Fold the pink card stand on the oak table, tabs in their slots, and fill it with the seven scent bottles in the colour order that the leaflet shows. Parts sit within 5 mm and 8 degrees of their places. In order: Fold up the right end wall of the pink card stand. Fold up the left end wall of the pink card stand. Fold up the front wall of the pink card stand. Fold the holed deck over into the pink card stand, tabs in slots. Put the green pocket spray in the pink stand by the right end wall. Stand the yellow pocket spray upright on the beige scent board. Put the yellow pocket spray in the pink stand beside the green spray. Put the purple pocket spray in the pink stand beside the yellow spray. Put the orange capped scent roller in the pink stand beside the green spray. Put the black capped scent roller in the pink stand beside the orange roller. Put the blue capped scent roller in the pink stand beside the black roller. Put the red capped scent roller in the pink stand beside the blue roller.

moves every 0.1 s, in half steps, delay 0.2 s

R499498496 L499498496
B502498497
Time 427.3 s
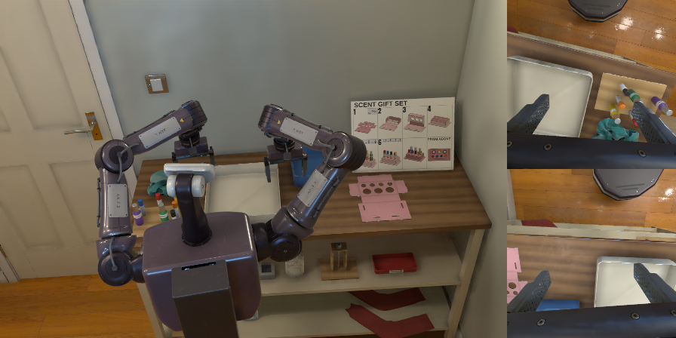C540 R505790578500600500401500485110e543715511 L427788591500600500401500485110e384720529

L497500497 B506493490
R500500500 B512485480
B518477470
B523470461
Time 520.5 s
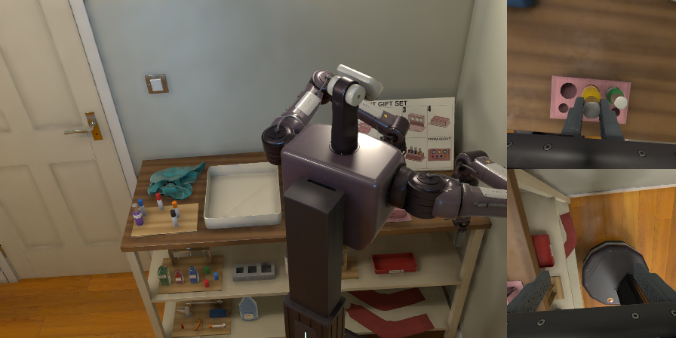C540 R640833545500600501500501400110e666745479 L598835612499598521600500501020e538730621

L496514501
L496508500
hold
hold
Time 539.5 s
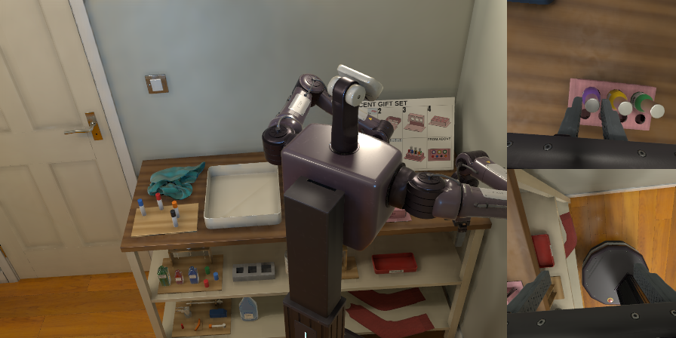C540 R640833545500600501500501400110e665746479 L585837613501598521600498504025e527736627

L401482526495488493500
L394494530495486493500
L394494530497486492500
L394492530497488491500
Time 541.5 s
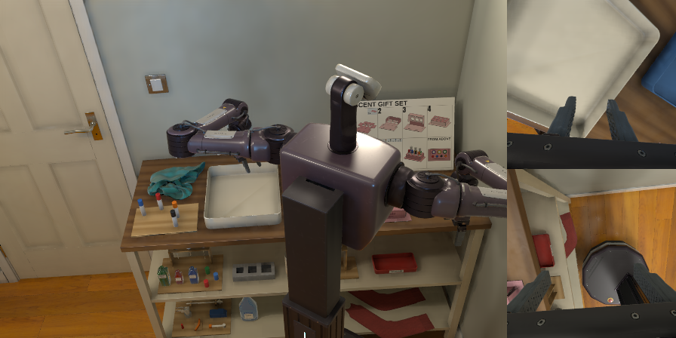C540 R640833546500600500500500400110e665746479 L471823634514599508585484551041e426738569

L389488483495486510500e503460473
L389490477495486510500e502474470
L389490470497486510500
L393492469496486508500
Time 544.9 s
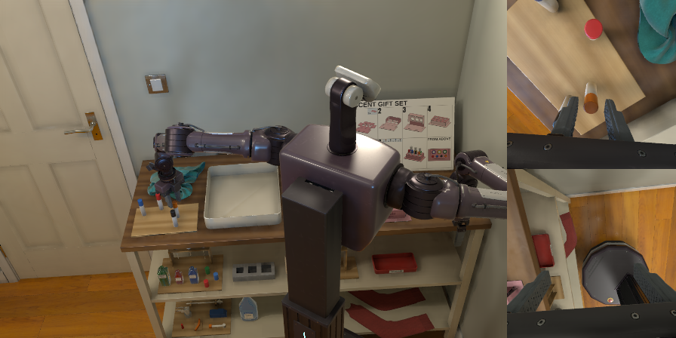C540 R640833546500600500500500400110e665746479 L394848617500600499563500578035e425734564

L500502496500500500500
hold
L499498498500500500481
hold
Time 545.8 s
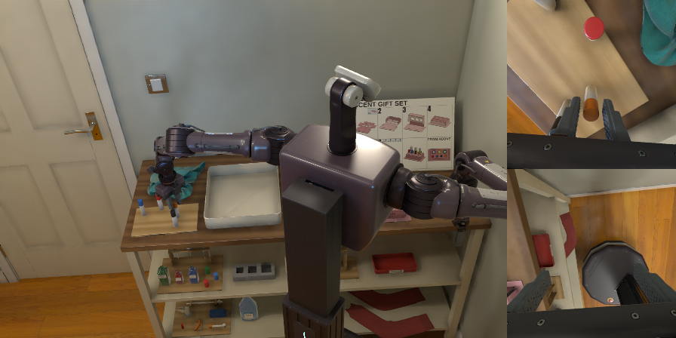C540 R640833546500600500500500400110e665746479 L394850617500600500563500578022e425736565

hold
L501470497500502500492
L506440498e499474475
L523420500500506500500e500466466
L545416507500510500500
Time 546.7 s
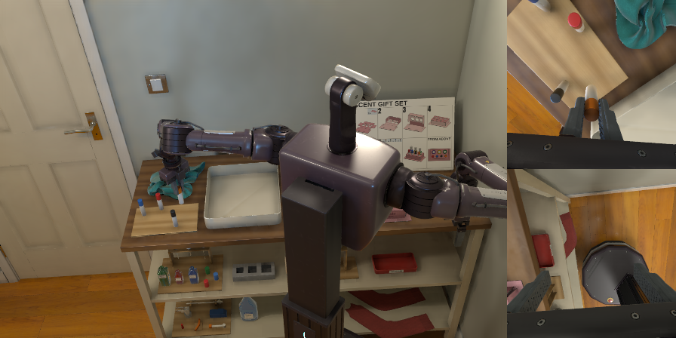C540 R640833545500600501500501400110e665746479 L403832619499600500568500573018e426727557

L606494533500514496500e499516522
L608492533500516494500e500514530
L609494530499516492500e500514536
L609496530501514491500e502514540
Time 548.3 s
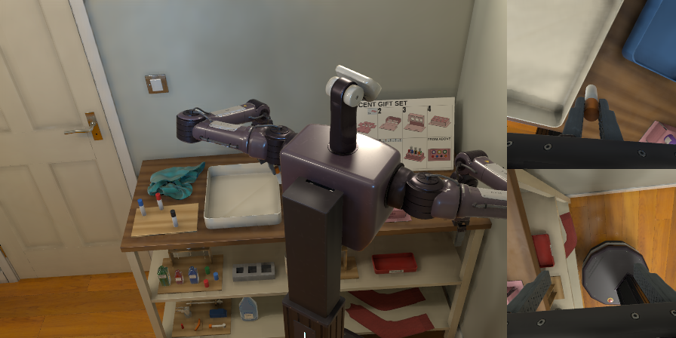C540 R640833546500600501500501400110e665746479 L500828632520598500591481536018e432737588

L597502450501512504500
L593502445501512504500
L591502441502510506500e585518586
L591504439502510506500e605516587
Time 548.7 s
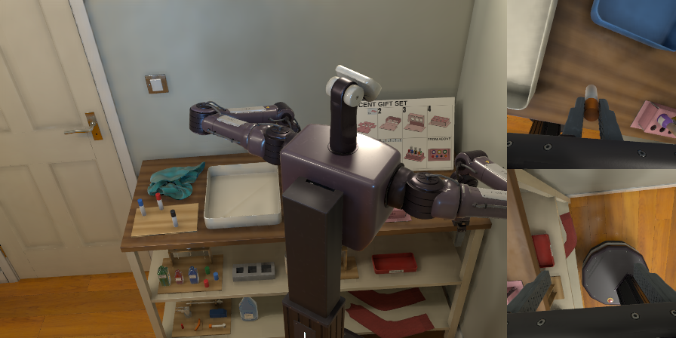C540 R640833546500600500500500400110e665746479 L523829622519598500594482527018e441741603

L591506439503512508500e620520584
L592504443501512508500e639522572
L599502444499510509500e657500562
L601500450501510508500e670472544
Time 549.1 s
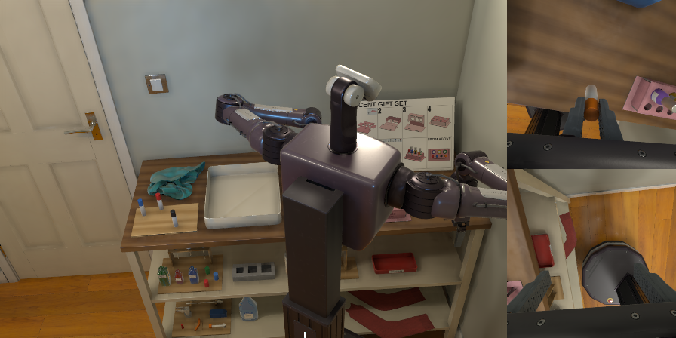C540 R640834545500600500500500400110e665746479 L540830611515599500597485520018e463745622

Re501496504 L604500460501510508500e671454525
L603504468502510510500e663456502
Re500496504 L608504480501508508500e645470483
L608506492500508506500
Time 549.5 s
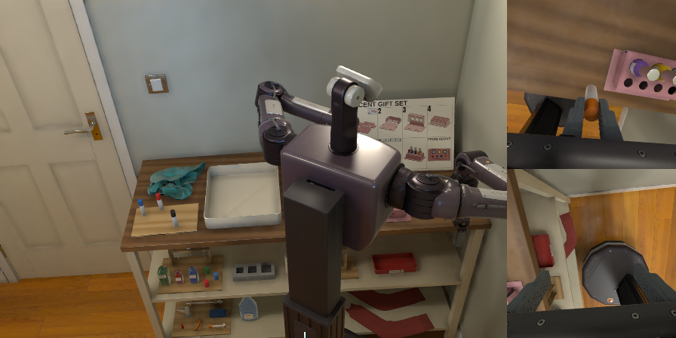C540 R640834546500600500500500400110e666746479 L563831600508600500599492512018e499741632

L606506504500508504500e605490468
L603504513501506502500e598480460
L597510522500506500500e585494458
L587516523500506500500
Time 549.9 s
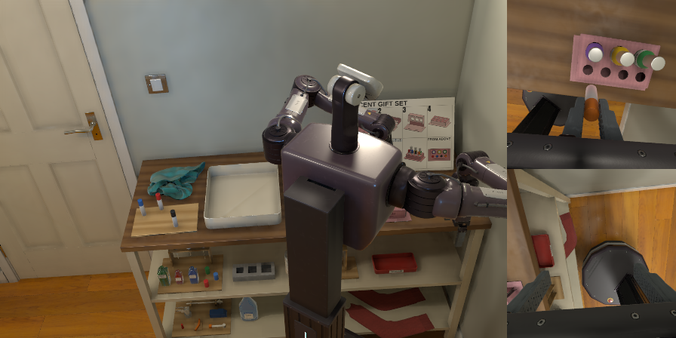C540 R640833545500600501500501400110e665746479 L590833597500600499600500505018e528736627

L566522523
L542524521501502497500
L518514515501502497500
L501504504
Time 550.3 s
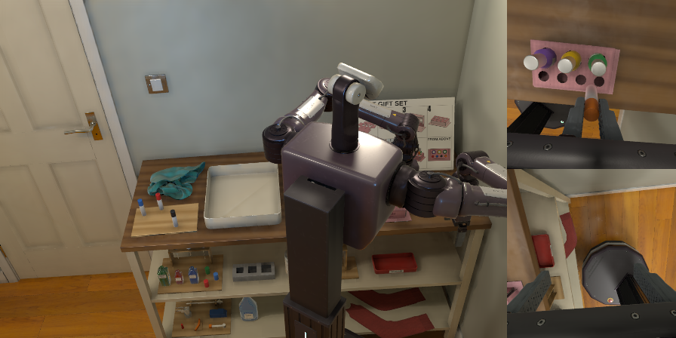C540 R640833545500600501500501400110e665745479 L609836602499600499600501502018e544737618

hold
hold
hold
hold
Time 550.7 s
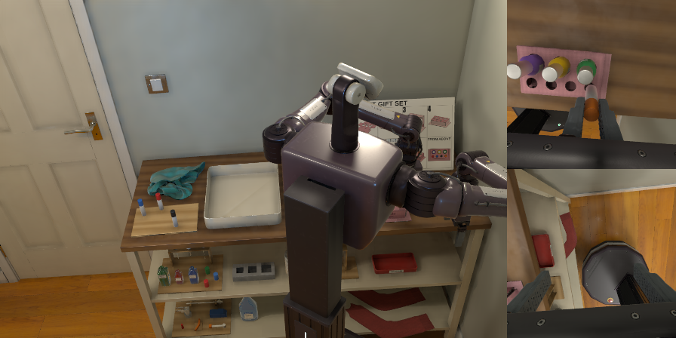C540 R640833545500600501500501400110e665745479 L612838604500600500600500501018e545738617

hold
L494500502
hold
L496498500
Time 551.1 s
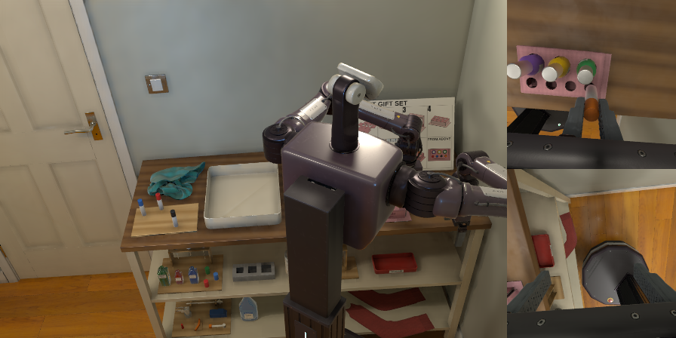C540 R640833545500600501500501400110e665745479 L612838604500600500600500501018e546738617

hold
hold
L494502496
L491506493
L492510495
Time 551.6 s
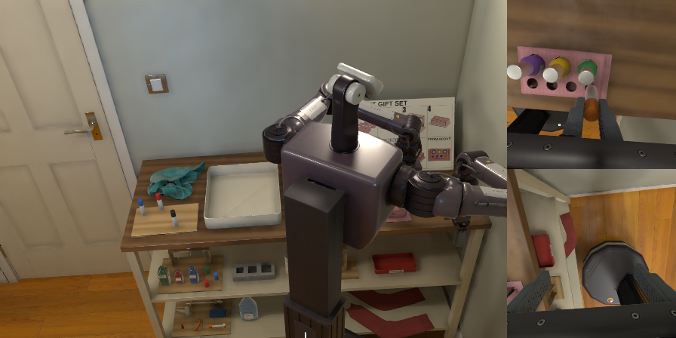C540 R640833545500600501500501400110e665745479 L612838604500600500600500501018e545738617

L495512498
L497516497
L497516497
hold
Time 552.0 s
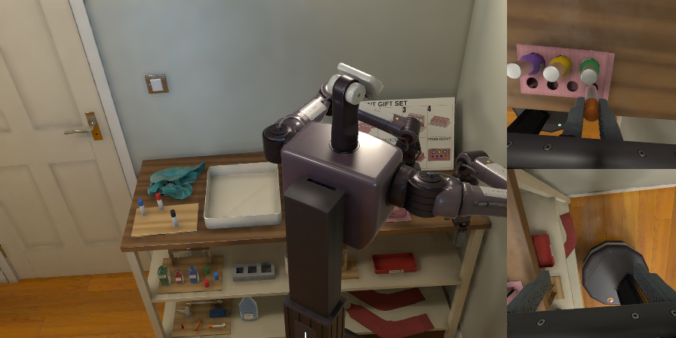C540 R640833545500600501500501400110e665745479 L611841603500600500600500501018e545740617

L497500499
hold
hold
L497512499
L497526499
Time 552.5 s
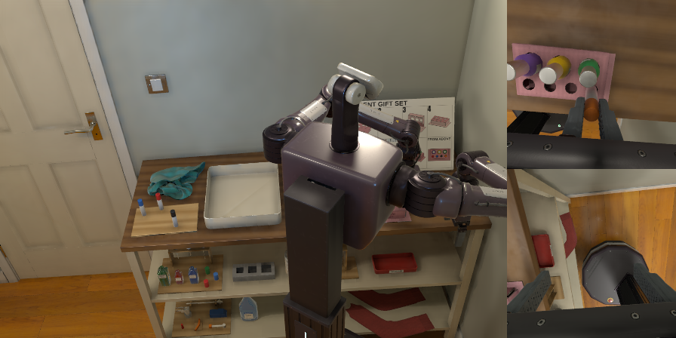C540 R640833545500600501500501400110e665745479 L611843603500600500600500501018e546741617

L495532498
L495530498
L496522500
L496512500500500500514
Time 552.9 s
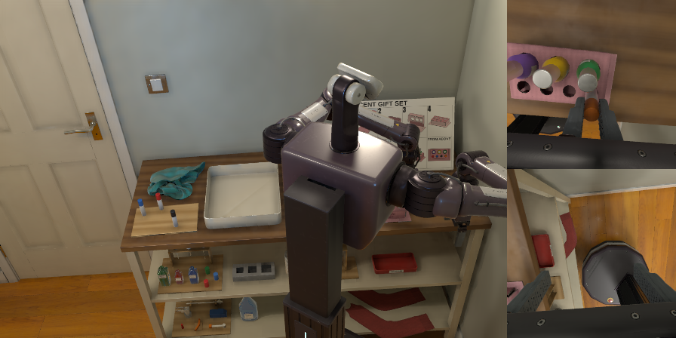C540 R640833545500600501500501400110e665745479 L611848603500600500600500501018e546744616

L497504499500500500507
hold
hold
hold
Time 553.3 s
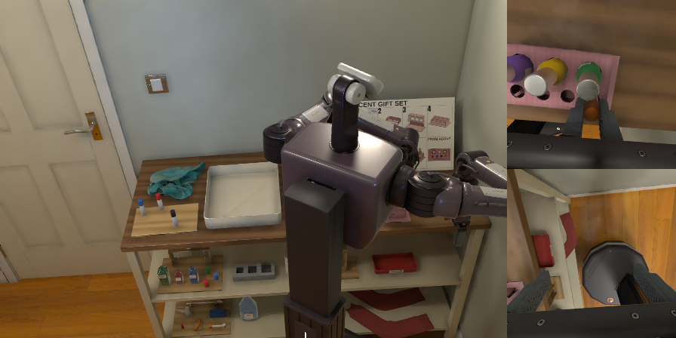C540 R640833545500600501500501400110e665745479 L611852603500600500600500501020e547746615

hold
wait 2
L496472501500496500503
L492446503500492500507
L473430508502488499500
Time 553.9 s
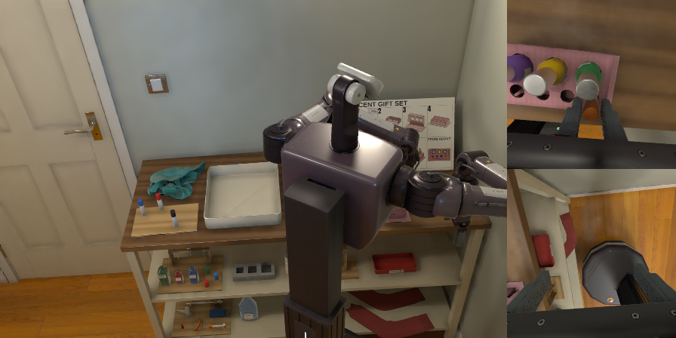C540 R640833545500600501500501400110e665745479 L611852603500600500600500501025e547746615

L447428517503482501508e453456534
L422448526503478501500e435466539
Re501502502 L404472533501478502500e420480542
L397484540501478502500e412488539
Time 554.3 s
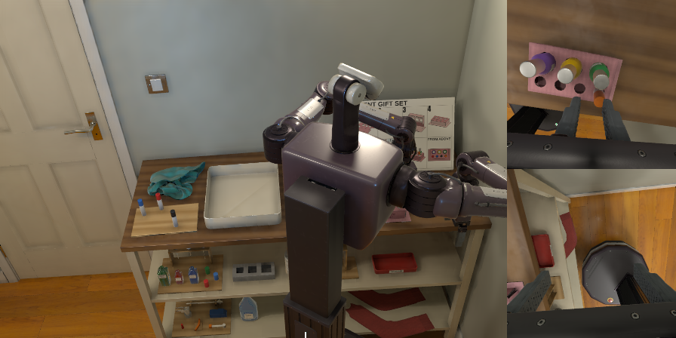C540 R640833545500600501500501400110e665746479 L606838605500600501599500511033e540738621

L400488541502476499500e409490531
L400494541502476499500e405494524
L401492543501478497505
L399494539500478496500
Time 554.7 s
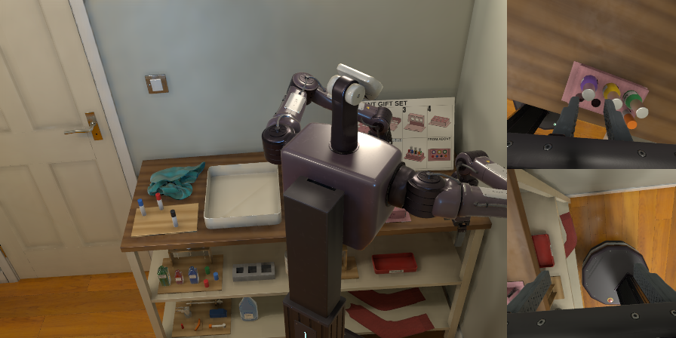C540 R640833545500600500500500400110e665746479 L585833613500600503596500528033e520734629

L399492537500476496500
L400490541500476494500
L403490542500478494500e380498480
L402490540502478493500e384498468
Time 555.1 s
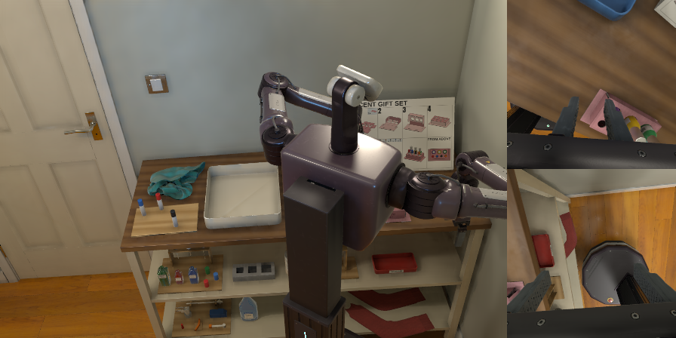C540 R640833545500600501500501400110e665746479 L563832622502600504589496545038e494734631

L401490537500478494500e384504457
L402490536499478492500
L403490538499476492503
L402490536498476494500
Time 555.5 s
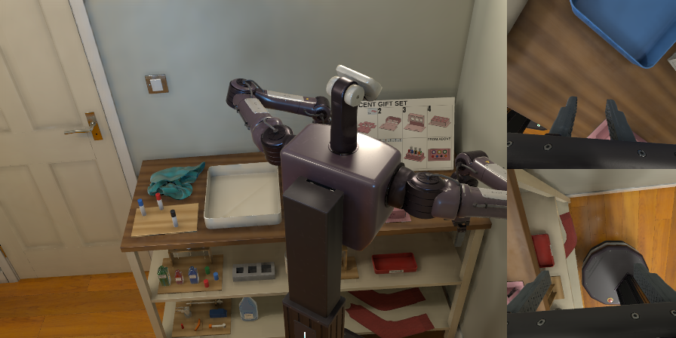C540 R640833545500600501500501400110e665746479 L541830631507600504580491559038e467734624

L402488534499476496500
L398488529499476496500
L395490522497474497503
L393492511496474500497e451524431
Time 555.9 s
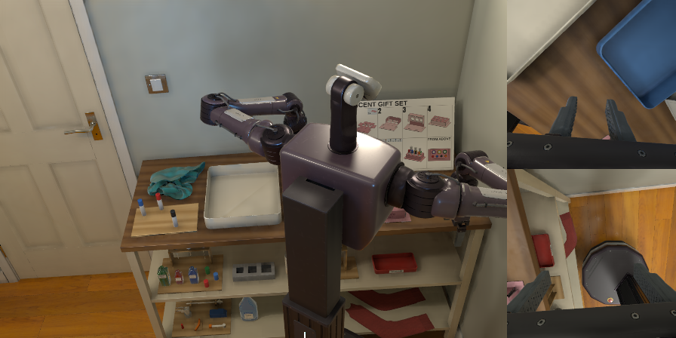C540 R640833546500600501500501400110e665746479 L520827639512599505567488573038e446739609

L392492508497474503500
L393492503496472506500e469506443
L392494497496472506507e475486450
L396494489496472508500e478476451
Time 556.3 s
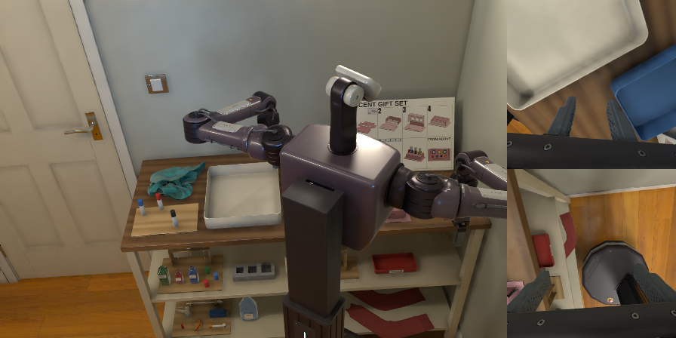C540 R640833546500600500500500400110e665746479 L496826643512599505552490585041e434744592

Re501496504 L397492480495470510500e483466455
L397492474496470512500e486458456
L395492470496472512500e491452459
L395494468497472514500e495444463
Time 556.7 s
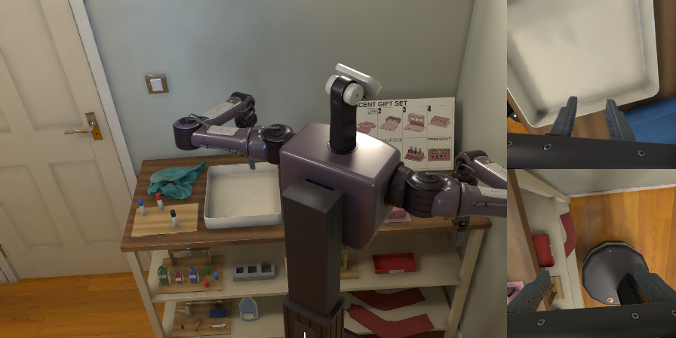C540 R640833546500600501500501400110e665745480 L472824641506600503532495595038e429739580

L396498461497470514500e500440466
L399498456499470513500e505436466
L400498447499472513500e503452463
L403496444498472511500
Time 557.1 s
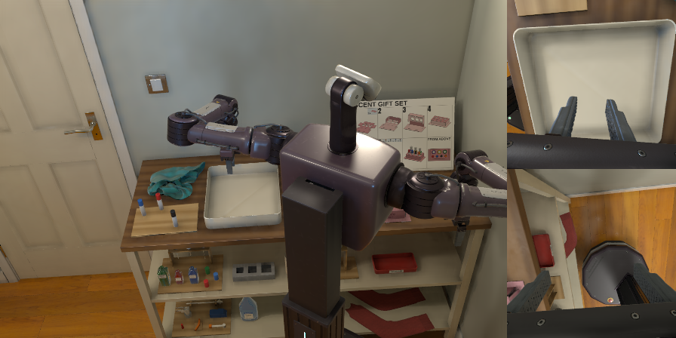C540 R640833546500600501500501400110e666745480 L449824635496600500510500600038e427727571

L405496443500470511500
L405498445500470511500
L405500445499472509500
L407500443498472507500e503494467
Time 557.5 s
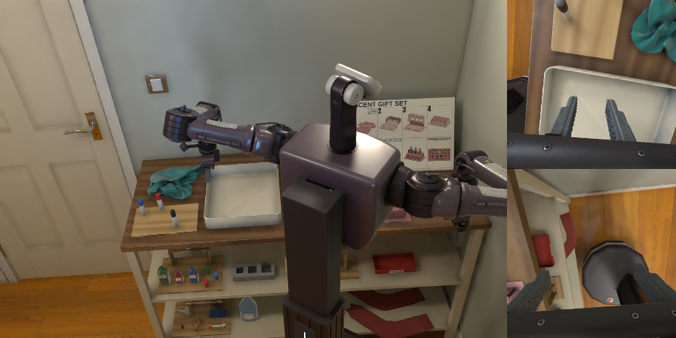C540 R640833546500600500500500400110e666745480 L427823623487599497487501599038e428718561

L407498443500470506500e502500470
L412506445500472504500e501502478
L418518451500474504500e498508490
L443542466501478502500
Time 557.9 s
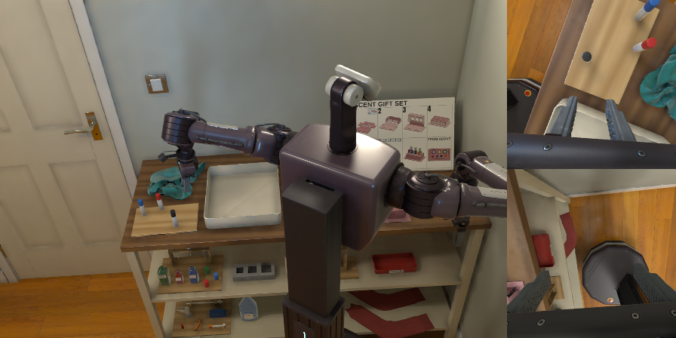C540 R640833546500600500500500400110e666745480 L406823611483598493465501594038e428717554

L469562479501486502500
L488562491501492502500
L497550499501494502500
L500528500
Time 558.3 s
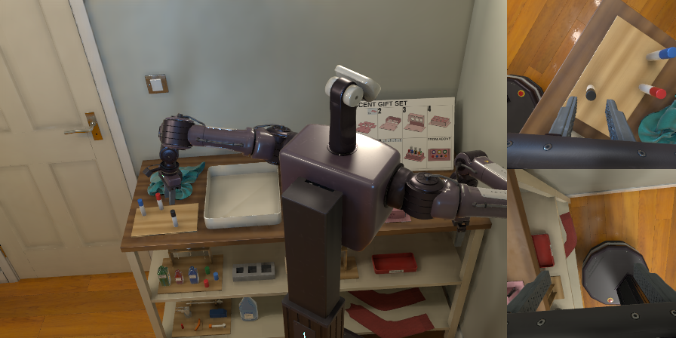C540 R640833546500600501500501400110e666745480 L393832603482598490451500587038e427721555

hold
hold
hold
hold
